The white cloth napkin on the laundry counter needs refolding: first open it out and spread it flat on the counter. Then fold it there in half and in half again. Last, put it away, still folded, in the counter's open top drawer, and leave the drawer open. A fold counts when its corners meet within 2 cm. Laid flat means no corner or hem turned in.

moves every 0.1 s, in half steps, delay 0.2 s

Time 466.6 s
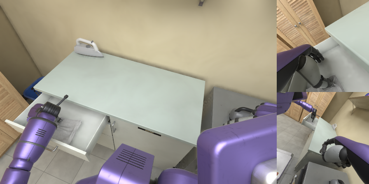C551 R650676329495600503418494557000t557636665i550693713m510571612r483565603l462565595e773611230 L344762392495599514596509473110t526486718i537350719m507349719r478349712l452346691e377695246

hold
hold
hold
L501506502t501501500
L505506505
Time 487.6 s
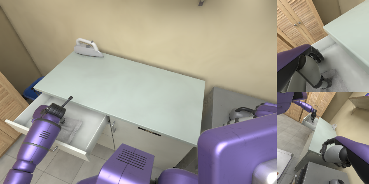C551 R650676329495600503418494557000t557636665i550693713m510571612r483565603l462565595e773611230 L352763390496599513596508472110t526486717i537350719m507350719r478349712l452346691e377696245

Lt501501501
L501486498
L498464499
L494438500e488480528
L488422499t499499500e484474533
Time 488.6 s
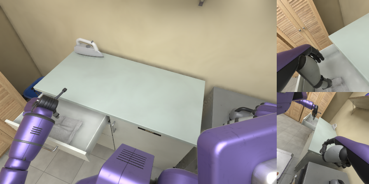C551 R650676329495600503418494557000t557637665i550693713m510571612r483565603l462565595e773611230 L348739391495599515596509473111t526487718i537350719m507350719r478349712l452346691e376693246

L453462503484494485500
L445478505481494480500
L441482508479492477500
L443484504479490479500e481430596
L443482504480490482500e484422593
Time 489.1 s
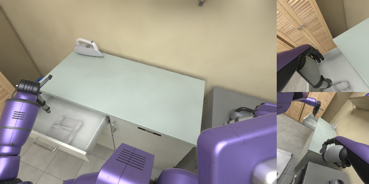C551 R650676329495600503418494557000t557637665i550693713m510571612r483565603l462565595e773611230 L337728391510599502597490476110t526487718i537350719m507350719r478349712l452346691e372686258

L441484504482492484500
L441484504482492484500
L443486502483492487500
L448486502484492489500
L454488501487492494500
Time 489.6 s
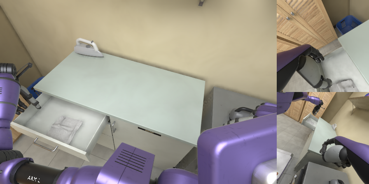C551 R650676329495600503418494557000t557636665i550693713m510571612r483565603l462565595e773611230 L324724392536592484592462488110t526487718i537350719m507350719r478349712l452346691e370668282

L460488501488494499500
L468492497489496501500
L473492494493496502500
L478492496496496507500
hold
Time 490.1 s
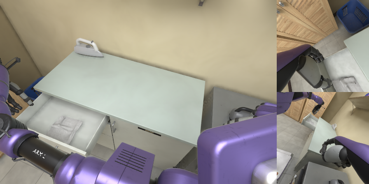C551 R650676329495600503418494557000t557636665i550693713m510571612r483565603l462565595e773611230 L315721392551582473584447499110t526487718i537350719m507349719r478349712l452346691e374645306

hold
L499498498502500507500
L501498496
L504498495
hold
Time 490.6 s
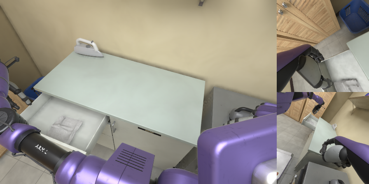C551 R650676329495600503418494557000t557636665i550693713m510571612r483565603l462565595e773611230 L312721392549583473586450501110t526487718i537350719m507349719r478349712l452346691e376641310

hold
hold
hold
L509486490501502502500t500508500i500491500m500492500r500492500l501497500
L516472488505506505500t500517500i500483500m500483500r500483500l501490497
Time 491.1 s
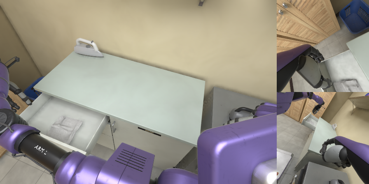C551 R650676329495600503418494557000t557636665i550693713m510571612r483565603l462565595e773611230 L313721392549583474586450501110t526487718i537350719m507350719r478349712l452346691e376642309

L523464486507508506500t501518501i500479500m500477500r500482500l500482493
L528464481506508502500t501516500i500482500m500476500r500483500l499481491
L534464483502510499500t500514499i500489500r500488500l499484493
L536462483501512498500t500512498r500490500l499490495
L536456483500512500500i500496499r500493500
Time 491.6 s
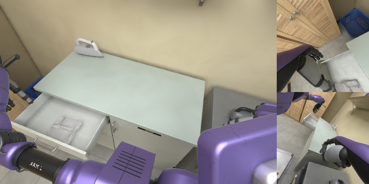C551 R650676329495600503418494557000t557636665i550693713m510571612r483565603l462565595e773611230 L315712390539590479591459494161t527509718i537323720m507321720r478325713l452327684e372656296

L534452483502512501500i500496499e497488497
L534450485502512501500e498486501
L531452486502512501500e500490508
L529452485502510501500e500488508
L527454485499510502500e497476503
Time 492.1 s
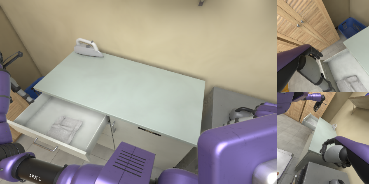C551 R650676329495600503418495557000t557636665i550693713m510571612r483565603l462565595e773611230 L323699386530594482593467484168t527519716i537318718m507317719r478316713l451319680e370666287

L525458486500510500500e493464502
L522462490502508501500e492462498
L519466491502506501500e494466498
L517470490502506501500e495470503
L510482493e497472512
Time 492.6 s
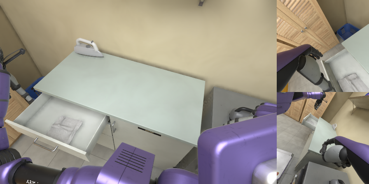C551 R650676329495600503418495557000t557636665i550693713m510571612r483565603l462565595e773611230 L329688383522596485594475476168t527519716i537317718m507317719r478316713l451319680e369666280

hold
hold
hold
hold
hold
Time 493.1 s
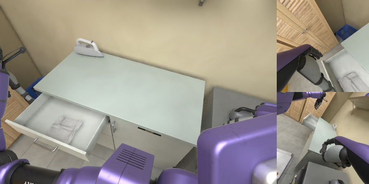C551 R650676329495600503418494557000t557637665i550693713m510571612r483565603l462565595e773611230 L330685382522596484593475474168t527519716i537317718m507317719r478316713l451319680e368664278

L501496498
hold
hold
L499498496
hold
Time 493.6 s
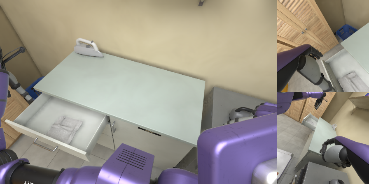C551 R650676329495600503418494557000t557636665i550693713m510571612r483565603l462565595e773611230 L331684382522596484593474473168t527519716i537317718m507317719r478316713l451319680e368664278

hold
L501498498
Rt500489514i498498501m500498508r500500501
Rt495456539i493495503m499502543r500492518l501497506
Rt483391555i489492505m498544591r498516578l502496546
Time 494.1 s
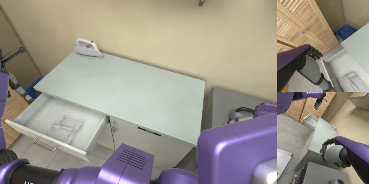C551 R650676329495600503418494557000t557636666i550693713m510570612r483565603l462565595e773611230 L331684382522596484593474473168t527519716i537317718m507317719r478316713l451319680e368664278

Rt478377537i489489505m498601592r493569605l496535587
Rt476399508i494494502m498594555r496617580l485600579
Rt485449494i498498501r498591529l487607536
Rt492478495m500526500l495574494
Rt497491497r500519497l502524491
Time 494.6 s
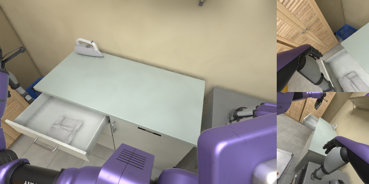C551 R650676329495600503418494557151t531495720i537681718m507664720r478653716l453633693e773611230 L331684382522596484593474473168t527519716i537317718m507317719r478316713l451319680e368664278

Rt499496499m500511499l502511494
hold
hold
Rl499504498
hold
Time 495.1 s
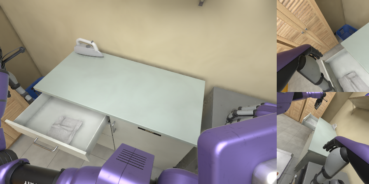C551 R650676329495600503418494557168t526481716i537683718m507683719r478684713l452677682e773611230 L331684382522596484593474473168t527519716i537317718m507317719r478316713l451319680e368664278

hold
hold
hold
hold
hold
